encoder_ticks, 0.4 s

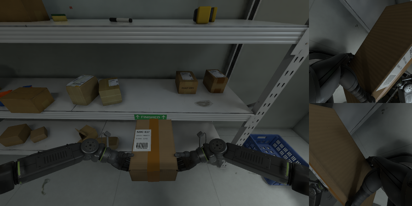R joints 53 56 -84 101 133 -42 78, 421 -77 630, -21 97 13, 18 16 -97, 81, tips 12 -17 100, 17 101 96, 3 96 103, -11 94 100, -25 89 85. L joints 55 57 -86 102 135 -41 77, 421 82 633, -20 -97 13, -18 16 97, 81, tips 13 15 100, 17 -104 94, 3 -99 100, -11 -97 98, -24 -94 81. Torso joints 469. Base. Head 0 37. Camera 141 0 1154, 80 0 -60, 0 -100 0
2649,2686,1094,3195,3560,1568,2931,81,12,-17,100,17,101,96,3,96,103,-11,94,100,-25,89,85,2671,2699,1066,3203,3582,1580,2920,81,13,15,100,17,-104,94,3,-99,100,-11,-97,98,-24,-94,81,469,0,0,2048,2048,2465

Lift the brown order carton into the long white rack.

2653,2686,1093,3203,3560,1573,2938,81,11,7,105,18,97,98,4,77,106,-10,86,103,-25,89,85,2676,2698,1066,3210,3582,1583,2927,81,13,-6,105,17,-98,97,3,-83,104,-10,-87,102,-23,-96,80,512,0,0,2048,2048,2465
